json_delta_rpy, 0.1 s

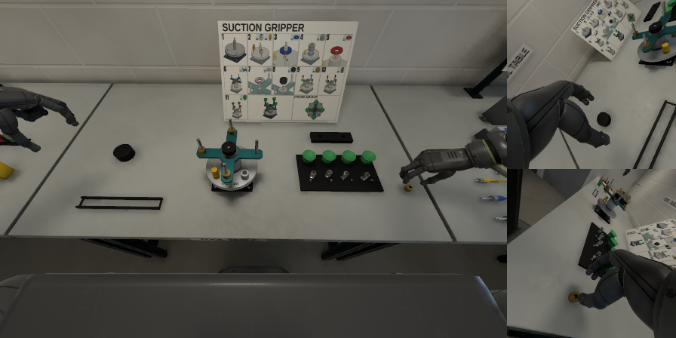R 368 -439 52, 0 1 -100, 24 97 1, 33, tips 12 17 104, 20 62 105, 6 62 105, -8 34 55, -18 32 50. L 381 398 222, 0 0 -100, -91 42 0, 64, tips 12 -1 105, 20 -78 105, 5 -78 105, -9 -34 56, -18 -33 50. Base. Head 0 57. Camera 121 0 494, 54 0 -84, 0 -100 0

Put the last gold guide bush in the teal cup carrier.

{"right": {"position": {"x": -0.6, "y": -0.1, "z": -2.6}}, "left": {"grip": 0.80}}
